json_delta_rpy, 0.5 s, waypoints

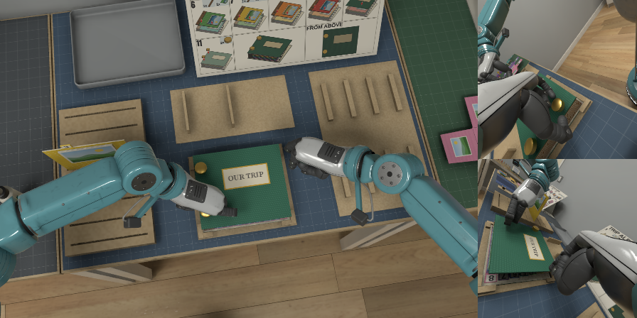R 525 -288 81, 14 31 -94, 61 72 33, 0, tips 21 44 80, 18 46 124, 6 43 74. L 464 -105 43, 0 0 -100, 31 95 0, 27, tips 16 -18 107, 16 -76 108, 6 -44 74. Base. Camera 275 -143 979, 29 -4 -95, -14 -99 0

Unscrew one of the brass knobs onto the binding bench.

{"right": {"position": {"x": 0.2, "y": 0.5, "z": 0.4}, "rotation": {"roll": -0.4, "pitch": 0.3, "yaw": 0.0}, "thumb": {"thumb_x": -0.5, "thumb_y": 0.2, "thumb_z": 0.5}, "index": {"index_x": -0.1, "index_y": 1.1, "index_z": 0.8}, "middle": {"middle_x": 0.0, "middle_y": 0.0, "middle_z": -0.1}}, "left": {"position": {"x": -3.0, "y": -1.6, "z": -0.1}, "rotation": {"roll": -0.2, "pitch": 0.0, "yaw": -37.7}, "thumb": {"thumb_x": -0.2, "thumb_y": 0.8, "thumb_z": 0.2}, "index": {"index_x": 0.4, "index_y": -0.7, "index_z": -0.5}, "middle": {"middle_x": -0.2, "middle_y": -0.1, "middle_z": -0.1}}, "base": {"forward": -0.3, "left": 0.2, "turn_left": 0.0}}
